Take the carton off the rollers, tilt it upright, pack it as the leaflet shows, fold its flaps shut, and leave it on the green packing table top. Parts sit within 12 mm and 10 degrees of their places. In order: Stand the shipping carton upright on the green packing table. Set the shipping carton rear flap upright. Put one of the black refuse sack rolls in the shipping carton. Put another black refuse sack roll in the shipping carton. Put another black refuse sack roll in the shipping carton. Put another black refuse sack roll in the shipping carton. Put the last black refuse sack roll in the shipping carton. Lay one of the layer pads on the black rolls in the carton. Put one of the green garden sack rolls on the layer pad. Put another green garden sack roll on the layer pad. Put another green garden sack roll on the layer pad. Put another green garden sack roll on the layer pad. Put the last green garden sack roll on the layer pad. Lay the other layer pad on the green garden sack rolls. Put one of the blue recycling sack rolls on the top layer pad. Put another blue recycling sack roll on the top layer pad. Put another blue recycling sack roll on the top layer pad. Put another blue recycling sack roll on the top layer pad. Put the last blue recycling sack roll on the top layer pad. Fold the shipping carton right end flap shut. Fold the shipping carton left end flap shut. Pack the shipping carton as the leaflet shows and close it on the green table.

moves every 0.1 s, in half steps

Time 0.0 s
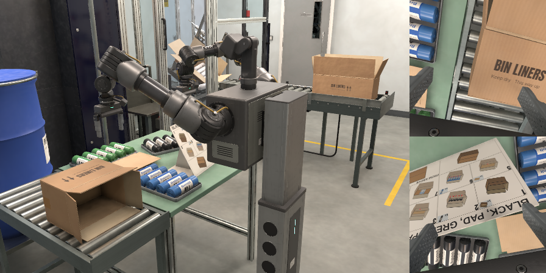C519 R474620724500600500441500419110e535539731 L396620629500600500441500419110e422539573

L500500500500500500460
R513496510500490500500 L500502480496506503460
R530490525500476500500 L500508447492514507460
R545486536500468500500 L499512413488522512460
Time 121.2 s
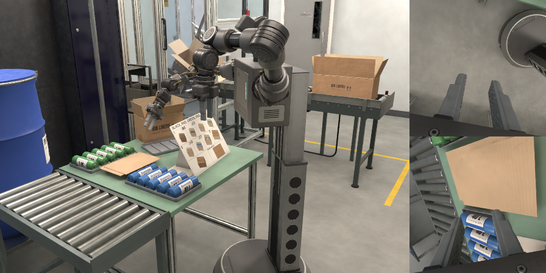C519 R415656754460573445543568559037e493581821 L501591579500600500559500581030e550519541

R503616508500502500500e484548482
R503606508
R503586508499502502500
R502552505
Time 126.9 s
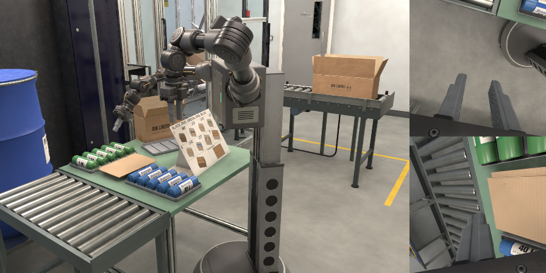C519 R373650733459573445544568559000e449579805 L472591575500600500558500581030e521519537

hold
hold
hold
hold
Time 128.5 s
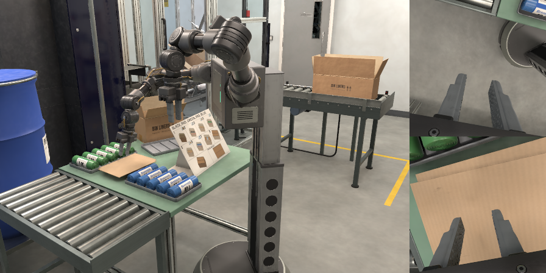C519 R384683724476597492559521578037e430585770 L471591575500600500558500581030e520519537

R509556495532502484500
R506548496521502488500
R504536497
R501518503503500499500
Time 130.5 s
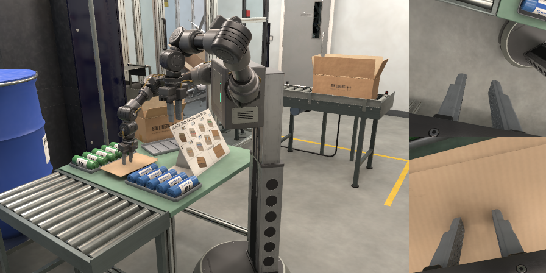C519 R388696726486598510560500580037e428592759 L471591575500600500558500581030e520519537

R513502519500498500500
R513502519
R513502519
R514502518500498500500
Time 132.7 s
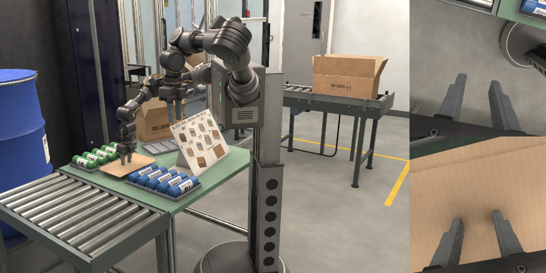C519 R387696724486598510558500581037e428593756 L471591575500600500558500581030e520519537

R500478500
R503452504498498499505
R516436518496492500500
R539442536494484499500
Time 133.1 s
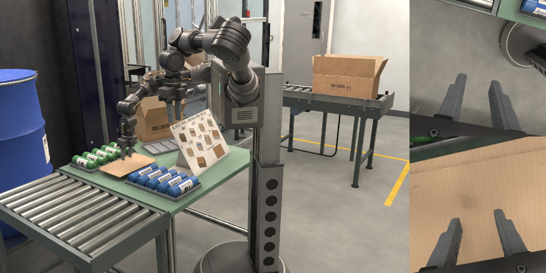C519 R388687726485599508555501583042e428588761 L471592575500600500558500581030e520519537

R560448557491474500500
R572456569489468499500
R578462574487466499500
R579464572487466499500e565466625
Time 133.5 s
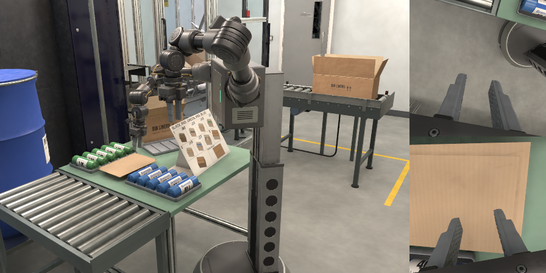C519 R403678739484599497536508593042e436580785 L471591575500600500558500581030e520519537

R579462572487466499500
R582462571487466499500
R582462571486466498500
R581462573486464498500
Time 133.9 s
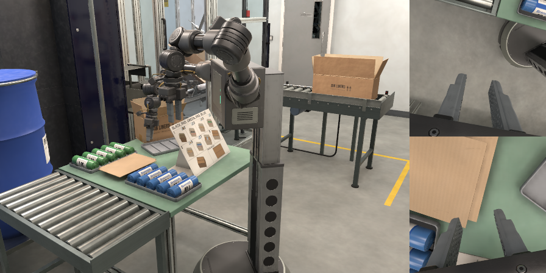C519 R419670753487598485513517598042e453575808 L471591575500600500558500581030e520520537

R578462574487464499500
R579462572487466499500
R582464571488466497500
R584464570488468497500
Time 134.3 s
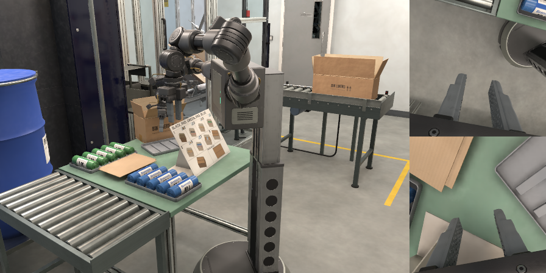C519 R435662768493596474489525596042e477574826 L471591575500600500558500581030e520520537

R587464569491468496500
R590466568491470496500
R589470564492472494500
R592472563493474492500
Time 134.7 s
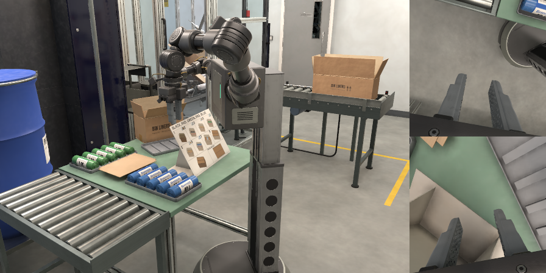C519 R451656780500595468473531591042e501576834 L471591575500600500558500581030e520520537

R595470562493474492500
R596470564493472492500e589500508
R594470564493472492500e577482505
R593472565493474492500e572458501
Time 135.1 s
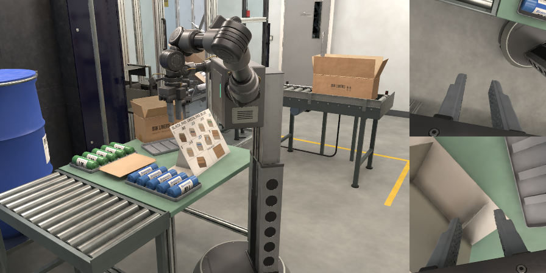C519 R472649794511592463456538581042e520577836 L471591575500600500558500581030e520519537

R592472567494474493500e564442495
R593470570495474491500e554428492
R591470571495474491500e538420489
R589472575495474491500e526416486
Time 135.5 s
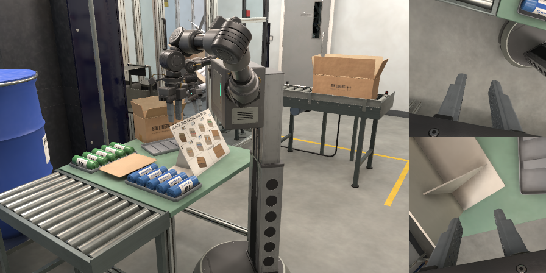C519 R491643808522590462444544571042e532563834 L471591575500600500558500581030e520519537

R584472576495474491500e517408483
R583474578495474491500e499410479
R580472579497476492500e482408476
R582472580497476492500e470410475
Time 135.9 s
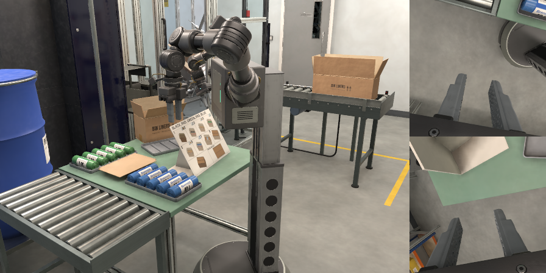C519 R508638824534587464436549559042e533545830 L471591575500600500558500581030e520519537

R584472581497476492500e455416473
R584472581497474492500e442428473
R583472583497474492500e442448477
R581472582497476492500
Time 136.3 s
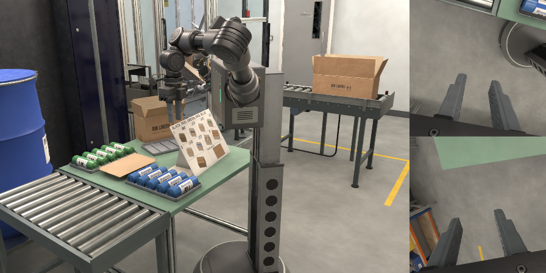C519 R524632840544584469429554546042e522530825 L471591575500600500558500581030e520519537

R570480572499480493500e459486494
R562486562499482493500e433482488
R557490557499482493500e408484484
R560490565499480493500e398504488
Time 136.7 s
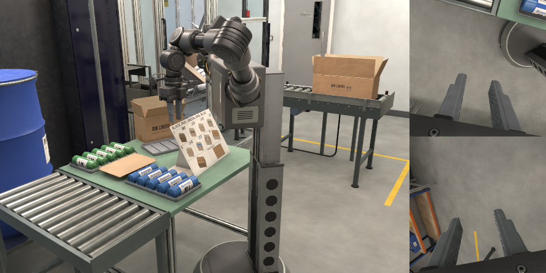C519 R537629853552581473426558535042e509527823 L472591575500600500558500581030e520519537

R567492578499478493500e410528498
R567494578501480494500e437542508
R560498570501482494500e464544512
R539500545502488496500e482530509
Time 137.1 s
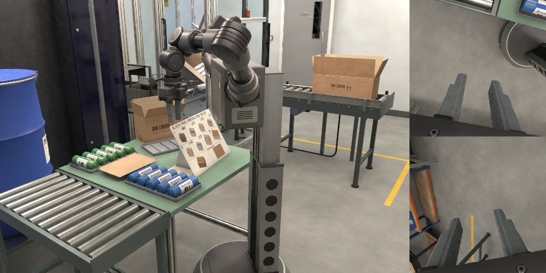C519 R550628868559578480425562525042e495534824 L471591575500600500558500581030e520519537

Re496512505
hold
hold
hold
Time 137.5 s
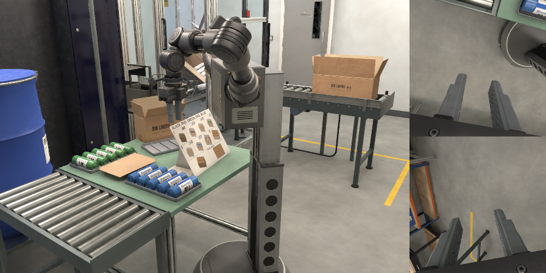C519 R550628869559579481425562524042e495536824 L471592575500600500558500581030e520519537

hold
R501502503
R501502503
R500502500
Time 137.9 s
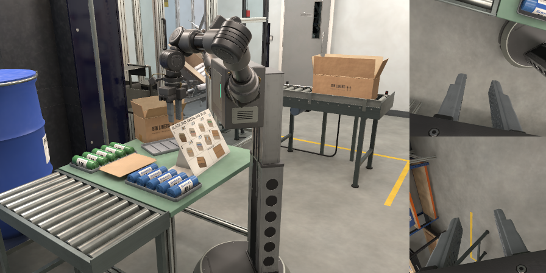C519 R550628869559579481425562524042e495536824 L471591575500600500558500581030e520519537

hold
hold
hold
hold
B492500500
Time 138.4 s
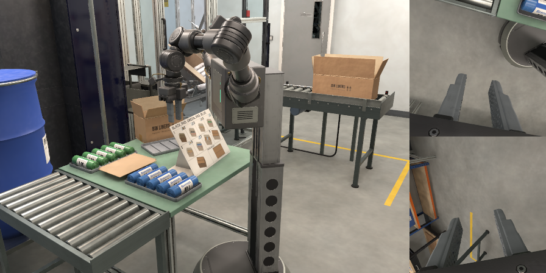C519 R550629869559579481425562524042e495536825 L471591575500600500558500581030e520519537

R500500500 B477500501
B461500502
B451500503
B450500503
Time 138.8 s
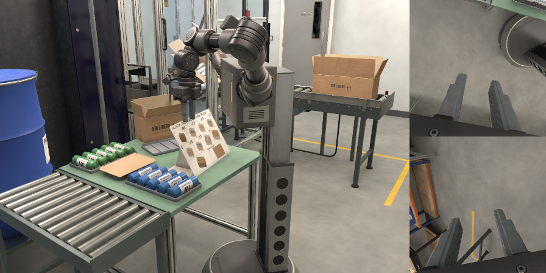C519 R562628871559579482425562524042e507536826 L484592577501600500558500581030e534519539

B455500503
B471500503
B488500503
B499500507
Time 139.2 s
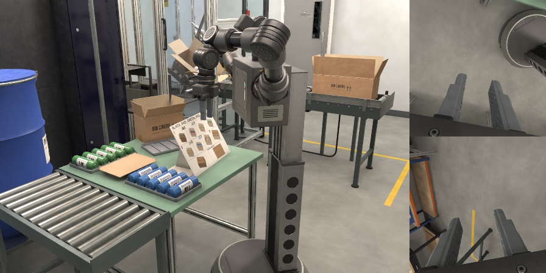C519 R575629873559579482425561523042e519536828 L500591578500600500557500582030e548519540

B502500516
B502500529
R504500500 B501500542
L510498498 B501500552
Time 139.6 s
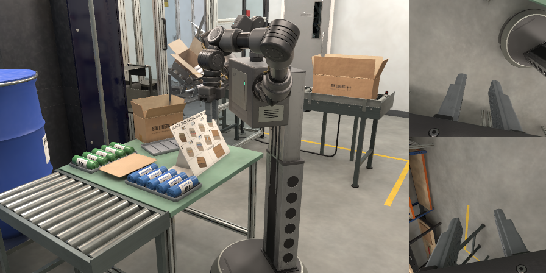C519 R556629873560579487423562516042e508536824 L508591572500600500550500587030e558519539

R498498499 L504500497 B502500561
B503500567
B504500573
R498500499 L501500498 B504500579
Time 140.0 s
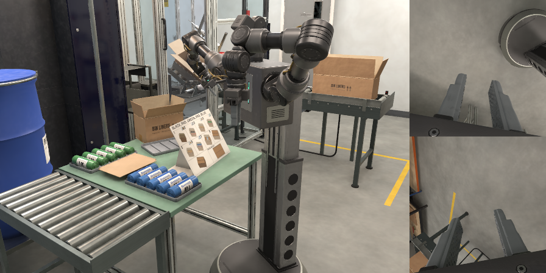C519 R517629865562579499421562501042e482536809 L529591561500600500532500595030e584519538

B503500583
B503500585
B503500584
B504500582
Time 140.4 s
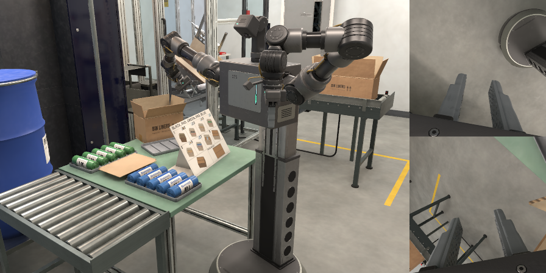C519 R480628849560579512423562485042e453536783 L556591554500600500511500599030e617519545

R498500499 B503500577
B503500572
B503500566
R504500502 B503500558
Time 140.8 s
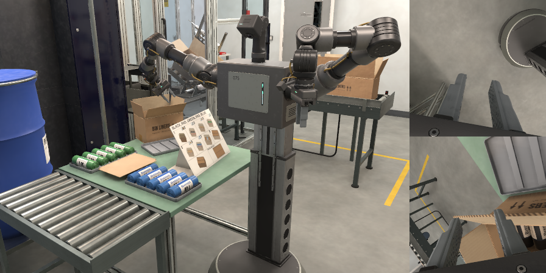C519 R442628823556579526428562467042e434536756 L584591553500600500488500599030e644519557

L500500500 B502500548
L497500501 B501500538
R501502503 B501500527
B501500515
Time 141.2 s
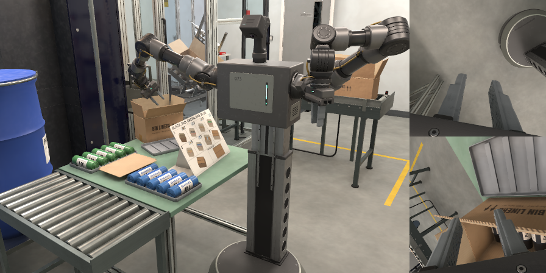C519 R429628809553579532432562460042e426536739 L597591555500600500478500598030e657519566

R504500506 L497500501 B503500507
R503500504 B511500511
R500500500 B524500523
R493498490 L499502493 B539501537
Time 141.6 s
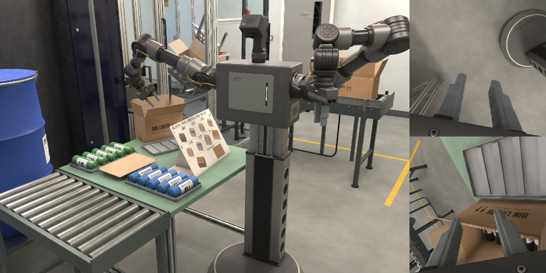C519 R423629803552579533433561458042e421536730 L599591554500600499475500597030e659519565

B550502547
R493496486 B559503556
B564503560
L504500500 B566504561
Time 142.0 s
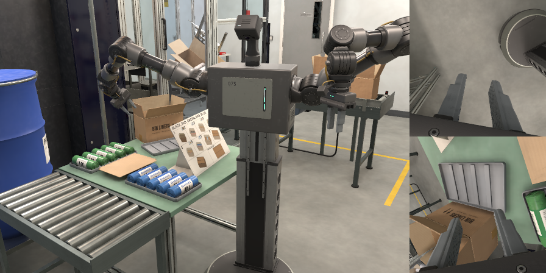C519 R391629751546579542441562447042e405536688 L607591536500600500459500591030e664519560

R504498502 B564504560
B558503554
B550502545
L501500503 B538501535
